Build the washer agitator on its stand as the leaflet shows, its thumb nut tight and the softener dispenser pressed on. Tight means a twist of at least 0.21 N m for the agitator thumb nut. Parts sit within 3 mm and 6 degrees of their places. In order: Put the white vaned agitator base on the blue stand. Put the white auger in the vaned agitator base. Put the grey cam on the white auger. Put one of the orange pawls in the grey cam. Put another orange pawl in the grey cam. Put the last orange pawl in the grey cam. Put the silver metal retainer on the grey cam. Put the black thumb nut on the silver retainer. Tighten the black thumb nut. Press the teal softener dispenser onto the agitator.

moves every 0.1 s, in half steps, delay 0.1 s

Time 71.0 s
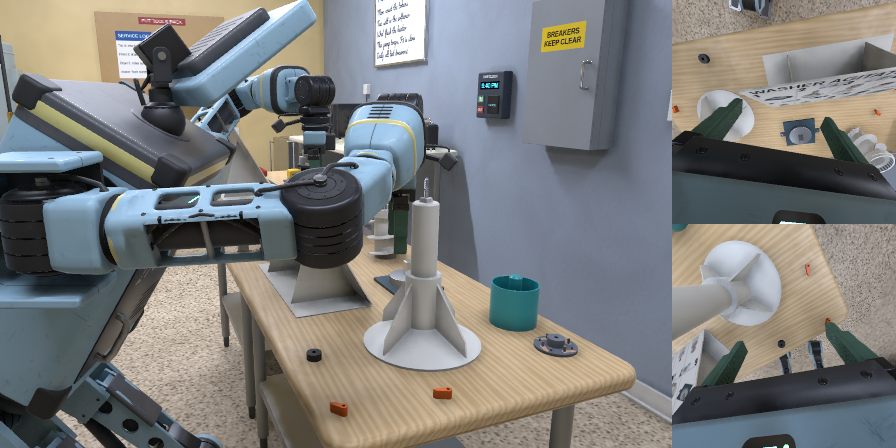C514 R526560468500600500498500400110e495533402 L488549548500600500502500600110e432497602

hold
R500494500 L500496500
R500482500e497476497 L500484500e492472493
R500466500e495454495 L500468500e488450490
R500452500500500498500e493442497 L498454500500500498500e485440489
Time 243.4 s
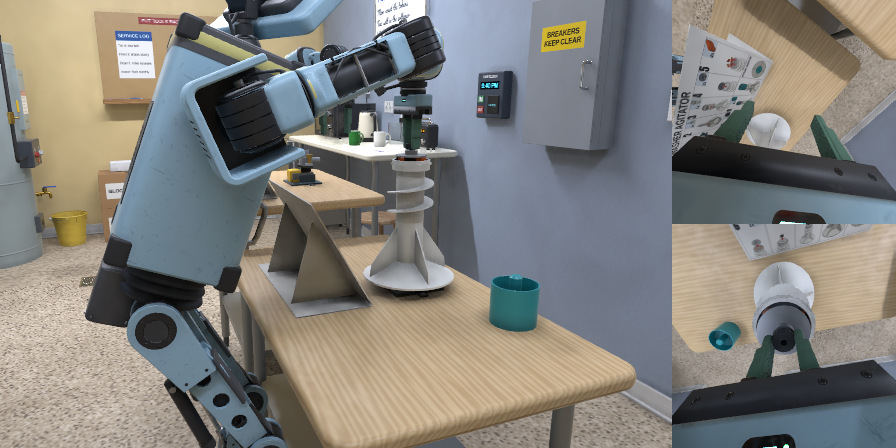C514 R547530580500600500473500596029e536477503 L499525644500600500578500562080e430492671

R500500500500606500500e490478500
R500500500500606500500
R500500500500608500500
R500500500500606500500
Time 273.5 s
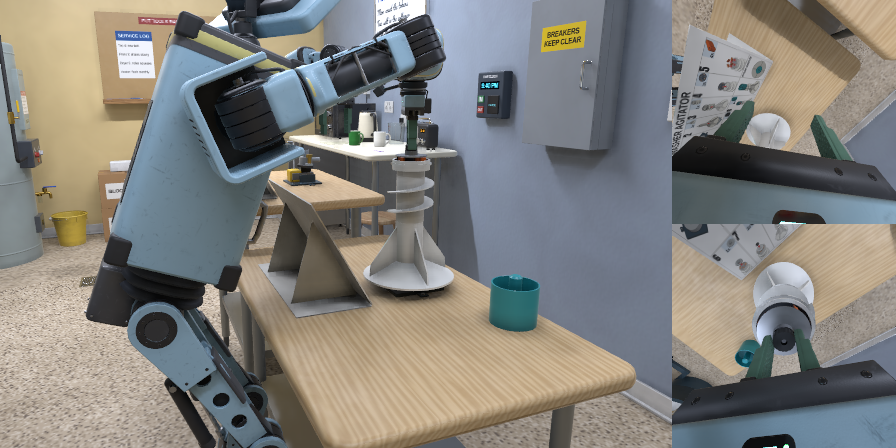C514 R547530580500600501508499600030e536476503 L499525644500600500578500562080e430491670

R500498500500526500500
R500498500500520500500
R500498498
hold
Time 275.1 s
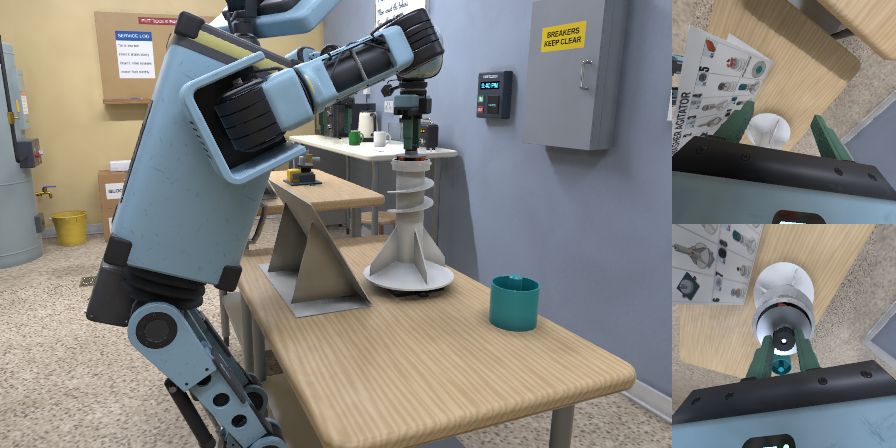C514 R547530580500600500556500583029e535474503 L499525645500600500578500562080e430491670

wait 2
R500498500500508500500
R500500498500514500500
R500498498500522500500
R500498498498530500500
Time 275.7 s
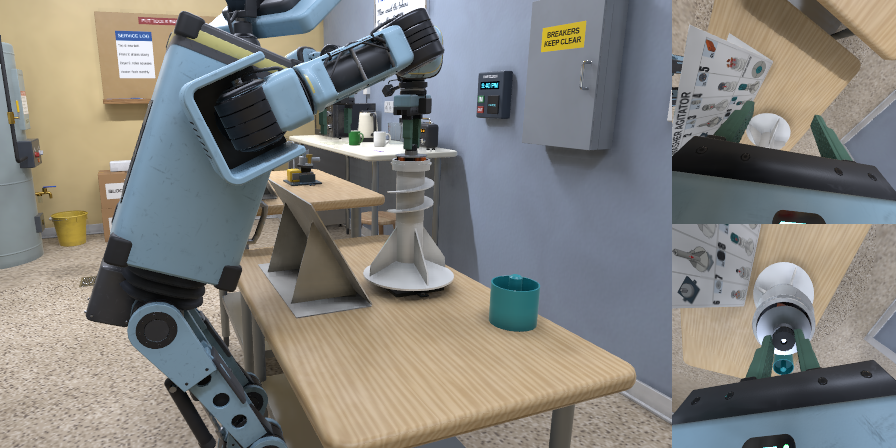C514 R547530580500600501560499580029e535474503 L499525644500600500578500562080e430491670

R498500498498532500500e493488504
R498500500500530500500
R500500500500524500500
R500500498500518500500
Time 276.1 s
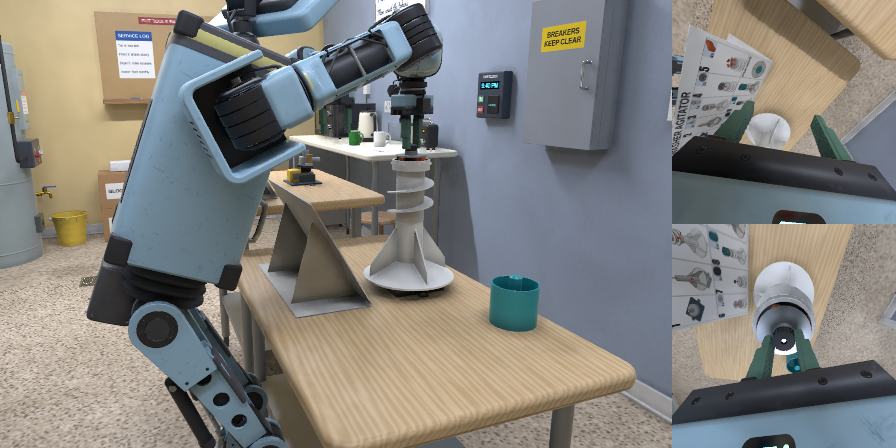C514 R547530580500600500576500565029e534472503 L499524645500600500578500562080e430491670

R500500498500512500500
hold
hold
R500500498500508500500
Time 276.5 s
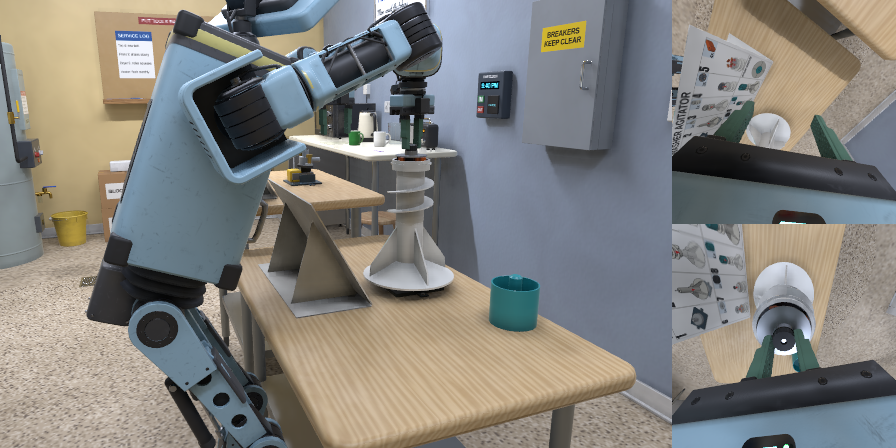C514 R547530580500600500581500559029e534471503 L499525644500600500578500562080e430491670

R500500498500516500500
R500500498500524500500
R498500498498530500500
R498500500498532500500
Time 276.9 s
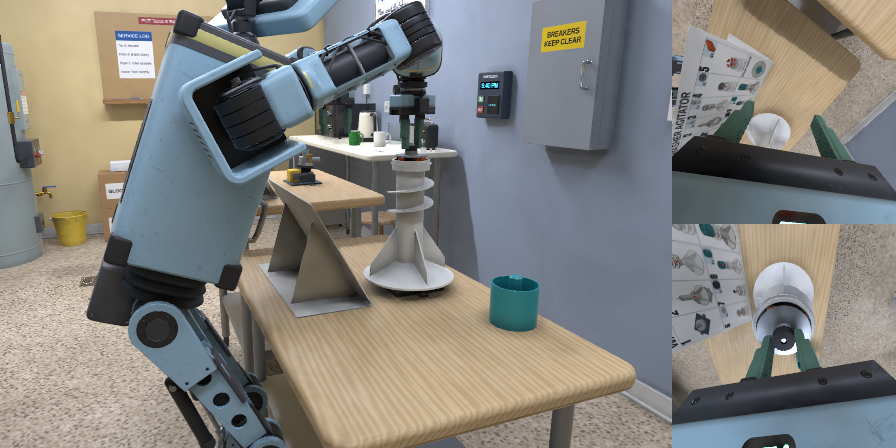C514 R547530579500600501586499551029e534471503 L499525644500600500578500562080e430491670

R498500500500532500500
R500500500500526500500
R500500498500518500500
R500500500500510500500
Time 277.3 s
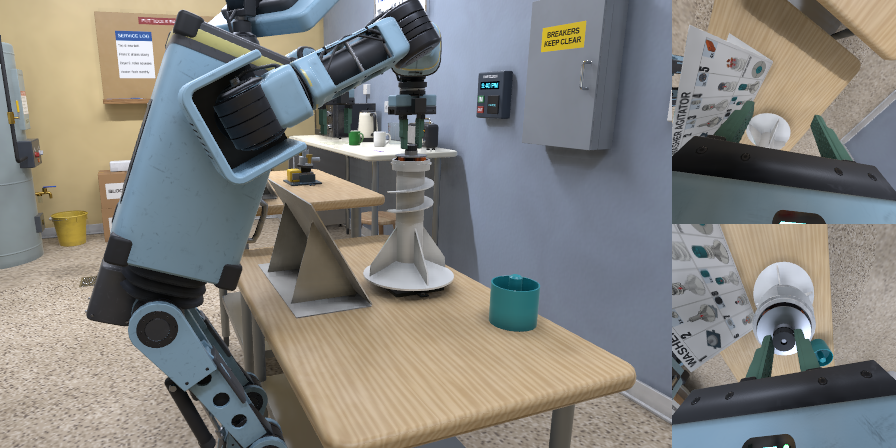C514 R547530580500600500595500532029e533470504 L499525644500600500578500562080e430491670

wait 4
R500502500
R500504500
hold
hold
R500504500500500500515
